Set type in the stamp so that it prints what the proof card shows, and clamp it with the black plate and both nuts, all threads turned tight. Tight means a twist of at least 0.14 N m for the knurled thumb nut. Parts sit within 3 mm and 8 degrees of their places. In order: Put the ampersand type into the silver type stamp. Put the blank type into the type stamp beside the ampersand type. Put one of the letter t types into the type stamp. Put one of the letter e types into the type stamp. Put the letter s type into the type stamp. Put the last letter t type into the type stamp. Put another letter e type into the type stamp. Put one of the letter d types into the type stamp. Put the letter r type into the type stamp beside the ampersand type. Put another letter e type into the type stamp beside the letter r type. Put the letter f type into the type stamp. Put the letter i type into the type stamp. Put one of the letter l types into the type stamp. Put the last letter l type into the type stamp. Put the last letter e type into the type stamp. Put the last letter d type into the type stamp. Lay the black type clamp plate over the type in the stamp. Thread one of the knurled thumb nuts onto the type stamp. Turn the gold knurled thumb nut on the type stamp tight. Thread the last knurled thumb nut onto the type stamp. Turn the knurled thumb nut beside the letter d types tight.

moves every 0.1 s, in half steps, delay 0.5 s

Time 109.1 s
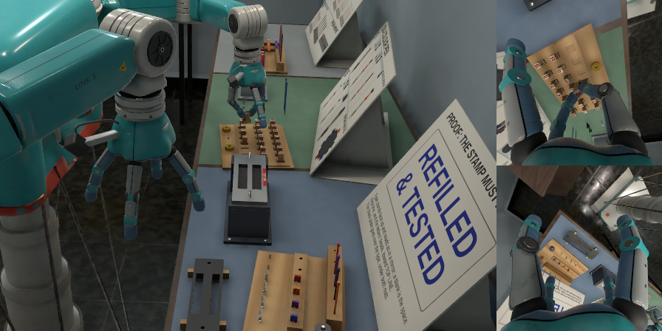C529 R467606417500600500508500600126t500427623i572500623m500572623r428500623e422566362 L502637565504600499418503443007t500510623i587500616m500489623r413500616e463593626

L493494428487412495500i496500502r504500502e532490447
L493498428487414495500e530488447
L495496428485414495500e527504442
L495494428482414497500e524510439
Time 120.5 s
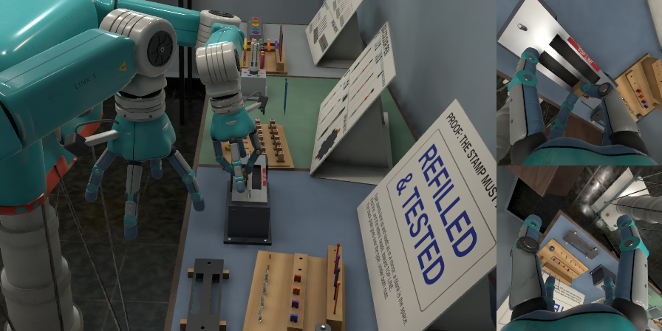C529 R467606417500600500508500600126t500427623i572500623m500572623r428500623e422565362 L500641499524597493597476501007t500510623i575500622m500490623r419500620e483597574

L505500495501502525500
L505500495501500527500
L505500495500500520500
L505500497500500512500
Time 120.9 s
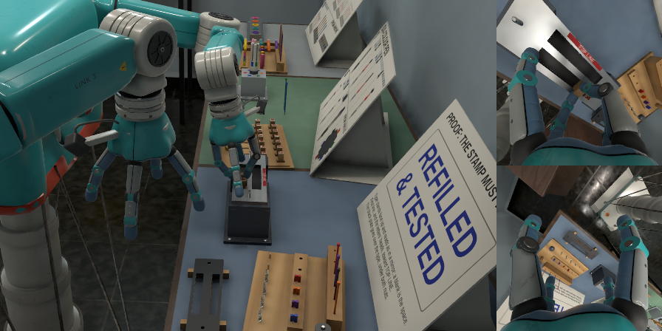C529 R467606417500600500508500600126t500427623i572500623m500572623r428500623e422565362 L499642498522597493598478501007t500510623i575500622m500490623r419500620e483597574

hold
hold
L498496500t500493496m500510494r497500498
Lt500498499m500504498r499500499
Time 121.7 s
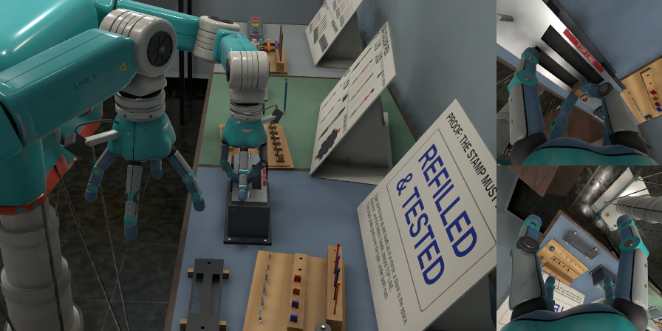C529 R467606417500600500508500600126t500427623i572500623m500572623r428500623e422565362 L501643497500600493600500500007t500510623i575500622m500490623r419500620e483598571

L500490500t500501500i505500498r496500497
L498486500i512500494r494500496
L498482500i512500493r491500494
L497478504500500502500i510500494r486500490
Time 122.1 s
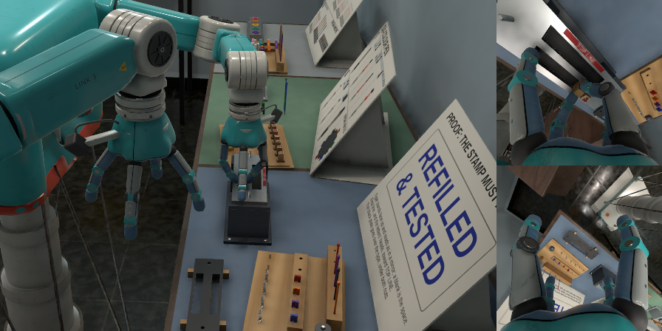C529 R467606417500600500508500600126t500427623i572500623m500572623r428500623e422565362 L501643497501600493600499500011t500512623i575500622m500488623r419500620e483598571

L499470518i505500496
L497466538i505500496r492500494
L498472565502500500500i509500492
L498482587i509500492r497500497
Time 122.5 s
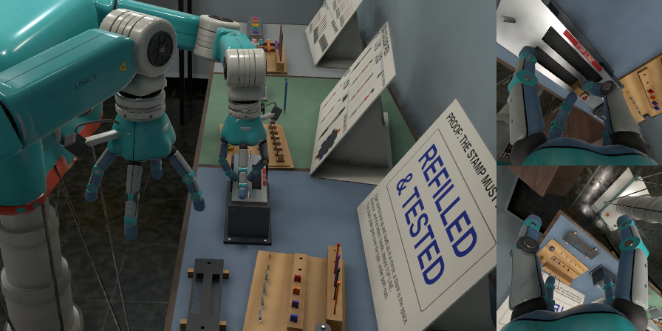C529 R467606417500600500508500600126t500427623i572500623m500572623r428500623e422565362 L501641497503600493600497500014t500514623i583500619m500486623r419500620e483597571

L498490597502498500500r497500497
L499494602502496500500r497500497
L499496604i506500495
L499496604504498503500i503500497
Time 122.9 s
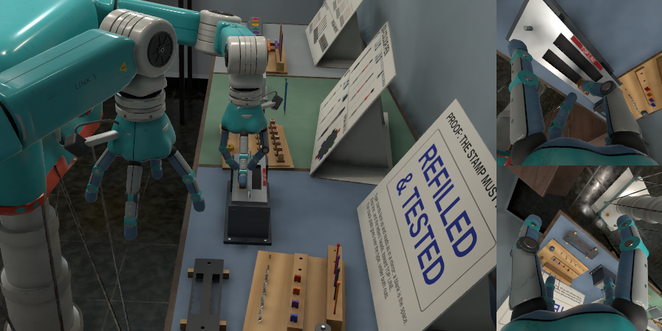C529 R467606417500600500508500600126t500427623i572500623m500572623r428500623e422565362 L500636503502600493600498500015t500514623i588500615m500486623r407500612e483595579

L501496604i503500497
L501498602504498501500i502500498
L499498602504496501500i502500498
L497498601i502500498
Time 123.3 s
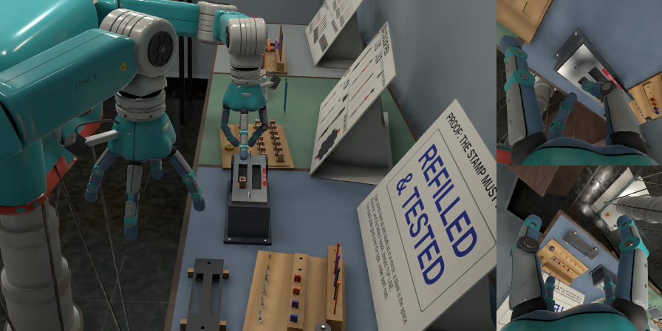C529 R467606417500600500508500600126t500427623i572500623m500572623r428500623e422565362 L501634525502600494600498502015t500514623i593500612m500486623r407500611e479594599

L497496601502498500500
L497498601504498501500i502500498
L497500601504496501500i502500498
L497504601
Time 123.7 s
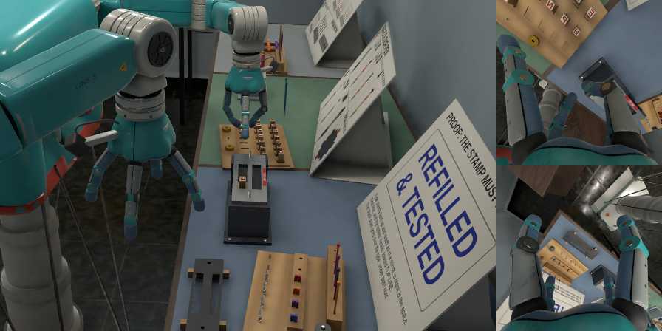C529 R467606417500600500508500600126t500427623i572500623m500572623r428500623e422565362 L501635547501600496600499503015t500514623i593500611m500486623r407500611e470592617

L498518595502498500500i504500496
L500540586502498500500
L501564561502498500500
L502576535502498500500
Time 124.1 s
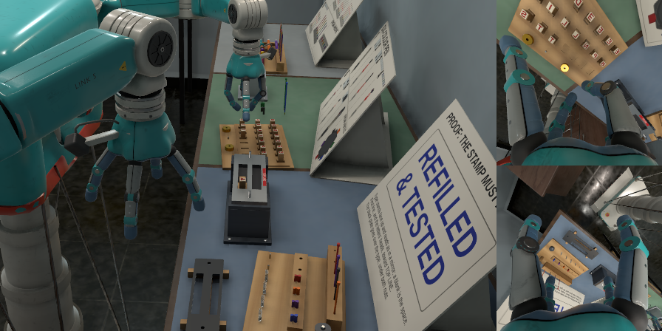C529 R467606417500600500508500600126t500427623i572500623m500572623r428500623e422565362 L500635567501600498600499505015t500514623i592500612m500486623r407500611e461590628

L501568516
L501548504
L498524500
hold
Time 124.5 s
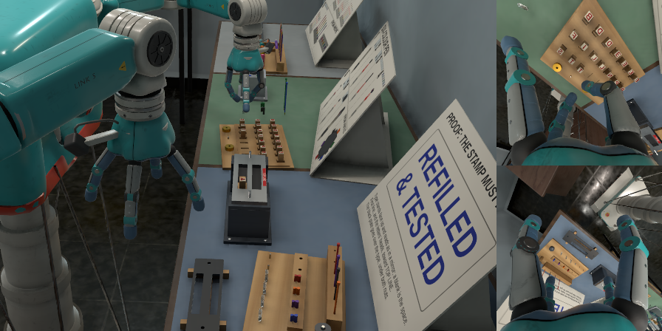C529 R467606417500600500508500600126t500427623i572500623m500572623r428500623e422565362 L500642589500600499600500507015t500514623i592500612m500486623r407500611e446588639

hold
hold
L500506498t500502500m500498500
L499516496
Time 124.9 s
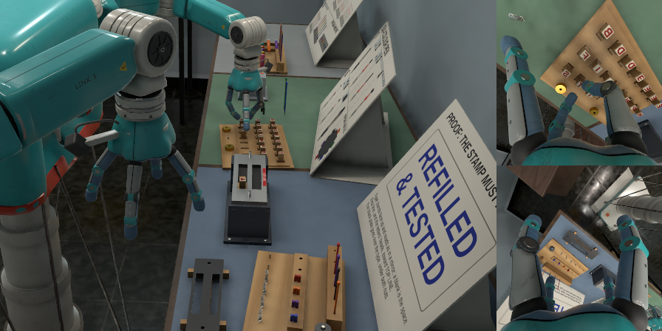C529 R467606417500600500508500600126t500427623i572500623m500572623r428500623e422565362 L501655592500600500600500508015t500514623i592500612m500486623r407500611e446593639

L498518498
L500512500
hold
L498500500
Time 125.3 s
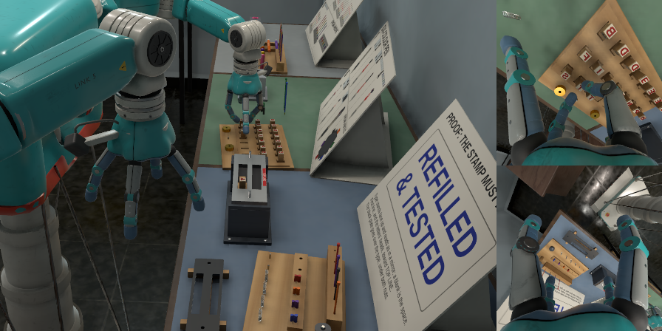C529 R467606417500600500508500600126t500427623i572500623m500572623r428500623e422565362 L501656592500600500600500508015t500514623i592500612m500486623r407500611e446594639

hold
hold
Lt500495500m500505500
hold
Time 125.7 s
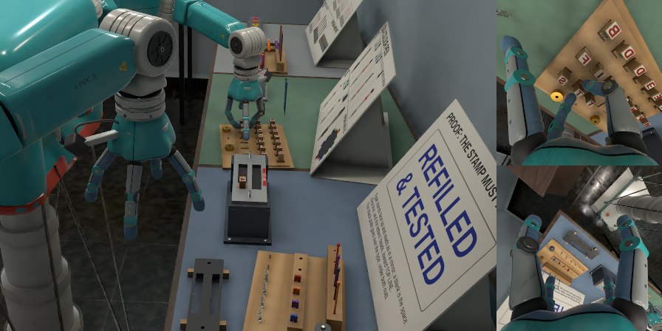C529 R467606417500600500508500600126t500427623i572500623m500572623r428500623e422565362 L501660592500600500600500508018t500516623i592500612m500484623r407500611e446595639

L498496500t500494500m500506500
Lt500494500m500506500
Lt500498499m500503499
L498494500t500496497i503500497m500508496r498500498
Lt500492495i501500499m500513492r501500500
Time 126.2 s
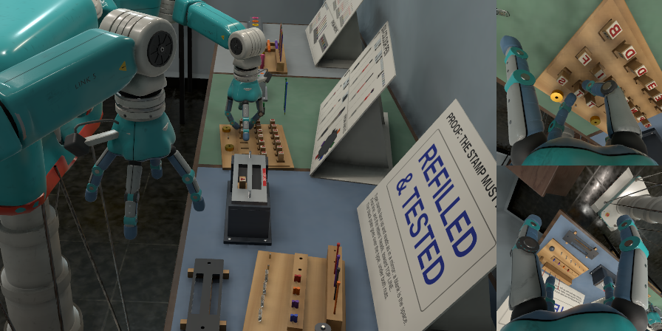C529 R467606417500600500508500600126t500427623i572500623m500572623r428500623e422565362 L501660592500600500600500508015t500514623i592500612m500486624r407500611e446595639

L498492500t500490494i498500502m500514491r503500503
L498488500i496500503m500513492r504500503
L500474500t500490495i496500503m500513493r504500503
L500456500i496500503
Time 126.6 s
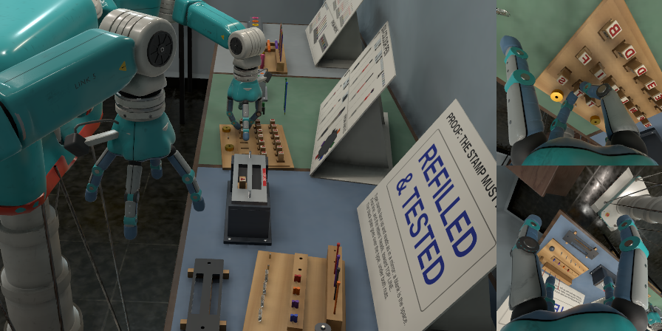C529 R467606417500600500508500600126t500427623i572500623m500572623r428500623e422565362 L501660592500600500600500508009t500511624i592500612m500488624r407500611e446595639

L500428498i496500503r504500503
L499408494498500498500
L499408473499502496500
L499420449499502494500
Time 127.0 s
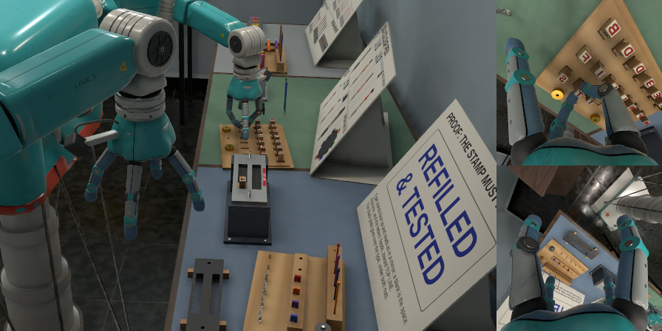C529 R467606417500600500508500600126t500427623i572500623m500572623r428500623e422565362 L500658592500600500600500508007t500510623i589500615m500490623r411500615e446595639

L498442422498504491500
L497464408498504491500e549502465
L497480400498502491500e558508454
L497490398498502491500
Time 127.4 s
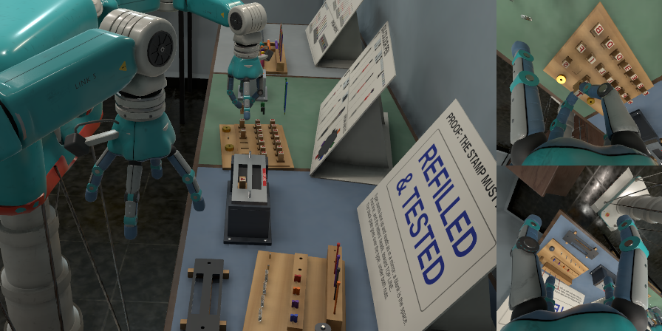C529 R467606417500600500508500600126t500427623i572500623m500572623r428500623e422565362 L501640589502600500600498507007t500510623i585500618m500489623r415500618e447587639

L497496398498504491500
L495500395498504491500
L497496396498502491500
L497494396498502491500
